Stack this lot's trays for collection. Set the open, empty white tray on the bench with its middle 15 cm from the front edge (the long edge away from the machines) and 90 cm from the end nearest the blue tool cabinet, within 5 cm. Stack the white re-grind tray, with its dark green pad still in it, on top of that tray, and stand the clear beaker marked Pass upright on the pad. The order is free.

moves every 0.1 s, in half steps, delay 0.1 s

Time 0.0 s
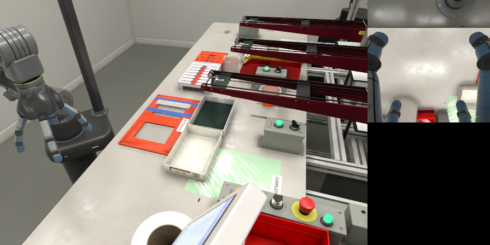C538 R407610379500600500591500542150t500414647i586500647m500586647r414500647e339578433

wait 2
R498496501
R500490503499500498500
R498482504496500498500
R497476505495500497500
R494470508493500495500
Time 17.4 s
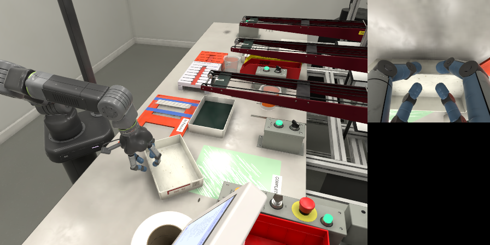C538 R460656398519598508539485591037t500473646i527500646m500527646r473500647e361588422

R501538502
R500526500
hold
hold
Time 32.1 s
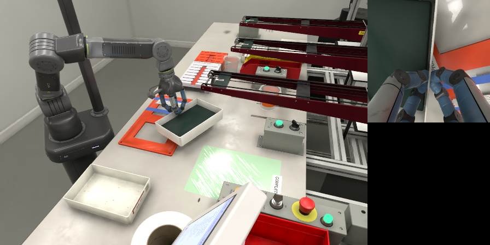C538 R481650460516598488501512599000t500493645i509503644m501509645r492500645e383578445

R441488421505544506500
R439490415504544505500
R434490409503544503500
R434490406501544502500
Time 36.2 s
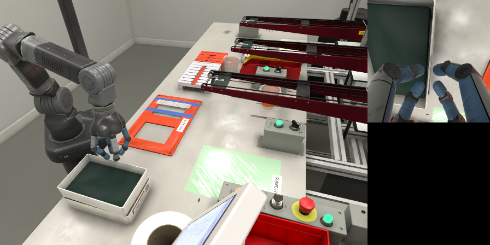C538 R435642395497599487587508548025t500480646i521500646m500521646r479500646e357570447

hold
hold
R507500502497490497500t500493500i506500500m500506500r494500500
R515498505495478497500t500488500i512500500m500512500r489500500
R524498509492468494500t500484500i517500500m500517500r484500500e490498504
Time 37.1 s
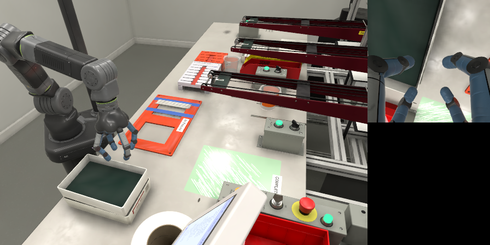C538 R441641396507598482573508568069t500457646i542500646m500542646r458500647e354570446

R536494511492458485500t500483500i517500500m500517500r483500500e471516470
R539496511491458484500t500489500e471518467
R542496511491460481500i506500500r494500500e475518469
R542494511491460481500
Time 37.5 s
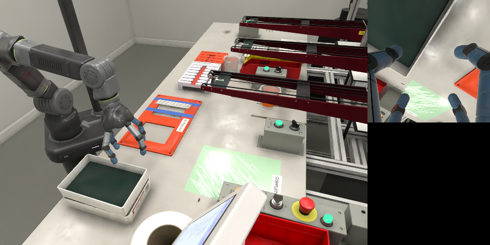C538 R448640398521596480552506585110t500436647i562500647m500562646r438500647e349573441

R539494511491460481500
R539496511491460481500
R539498511493460480500
R540498513493460480500
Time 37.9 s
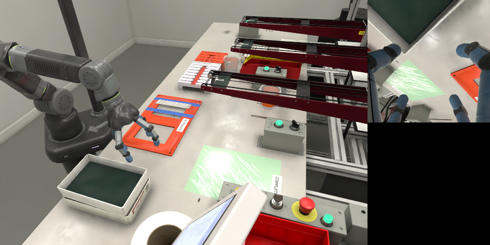C538 R456639401537591482529506595113t500435647i564500647m500564646r436500647e345576436

R540498513493462477500
R542498514493462477500
R542500514492462475500
R544502517492462475500
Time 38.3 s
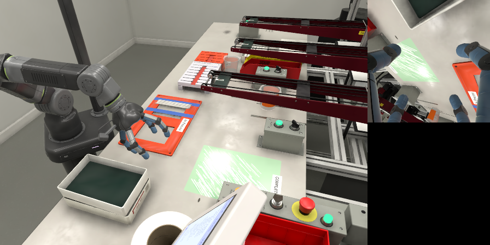C538 R464638403553584490505509599113t500435647i564500647m500564646r436500647e341582428

R544504517493464474500
R546504519493466471500
R547504520492466470500
R551508522494468468500
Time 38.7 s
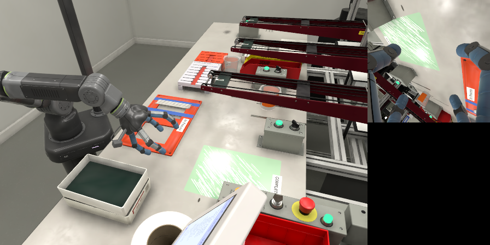C538 R473639407567574500483515598113t500435647i564500647m500564646r436500647e340591419

R552512523494470468500
R553516528494472466500
R556518531492472464500
R559520534491474463500
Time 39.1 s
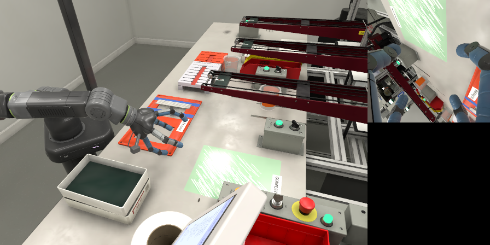C538 R483640411580559512468524592113t500435647i564500647m500564646r436500647e342604410

R563520535491478463500
R565524541490482461500
R568528547487484461500
R572528554483486462500
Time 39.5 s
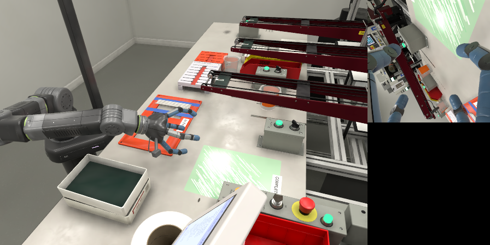C538 R495643418589539522462538584113t500435647i564500647m500564646r436500647e348621402

R577526557478488463500
R581530565475492463500
R582538575474496467500
R579540587479498473500e613400550
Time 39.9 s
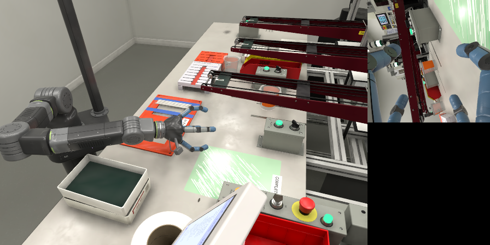C538 R510648429594520526467558575113t500435647i564500647m500564646r436500647e360630401

R579534593486500481500e622404566
R578528589492502488500e617440567
R578518589495504494500e608460568
R572510586
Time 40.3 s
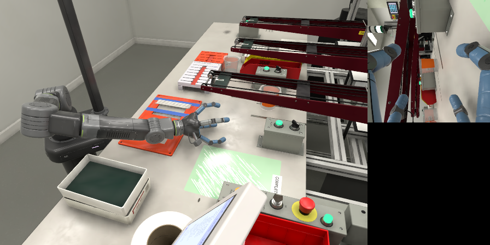C538 R525655446596510526475569567113t500435647i564500647m500564646r436500647e382616411

R570506585
R563504583500502500500
R561504585
R558502582500504500500
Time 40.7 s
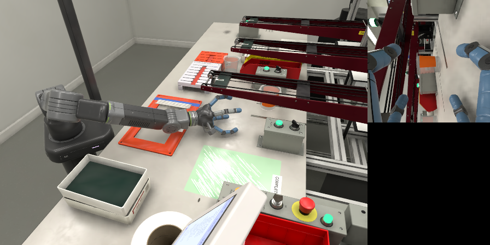C538 R538656462597509525477571567113t500435647i564500647m500564646r436500647e398612422

R559500576
R559500573
R561502569
R558502560
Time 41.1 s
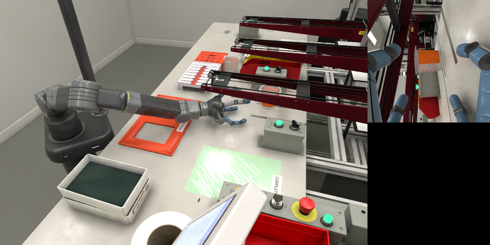C538 R550656477597508523478570567113t500435647i564500647m500564646r435500647e411612435

R551502546
R532502525
R513502512
hold
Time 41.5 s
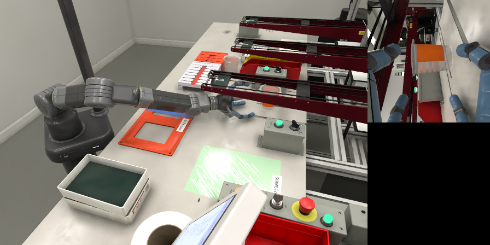C538 R559657486597509523478570567113t500435647i564500647m500564646r435500647e418617444

hold
hold
R517502507500502500500
R533502513
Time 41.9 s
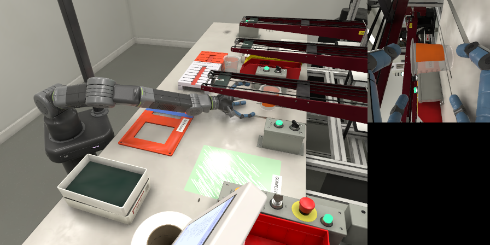C538 R560657486597509523478571567113t500435647i564500647m500564646r435500647e419617445

R548504522502502499500
R553502520
R554504522
R551502519500502500500
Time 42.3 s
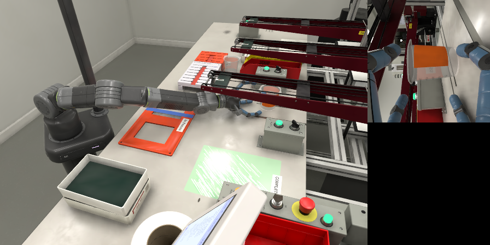C538 R569657490597508522479570568113t500435647i564500647m500564646r435500647e423622451

R547502514
R543500513
R541500507
R538498510499500498500
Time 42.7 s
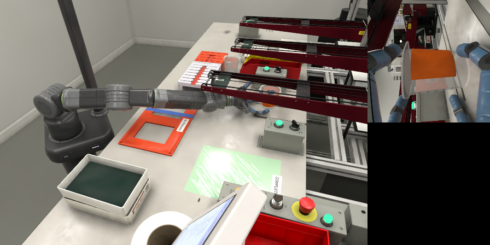C538 R577658493597508521479570568113t500435647i564500647m500564646r435500647e429631459

R532490515500498497500
R527498506500500500500
R516508494
R506512489
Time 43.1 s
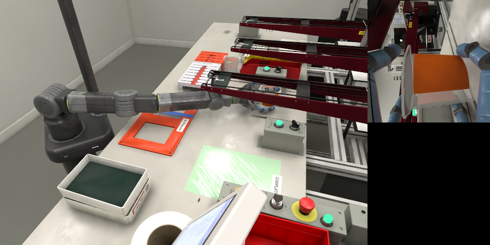C538 R583657495597508522479570568113t500435647i565500647m500564646r435500647e431643468

hold
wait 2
Rt500507500i498500500m500496500r502500500
Rt500512500i492500500m500491500r508500500
Rt500514500i488500500m500487500r511500500
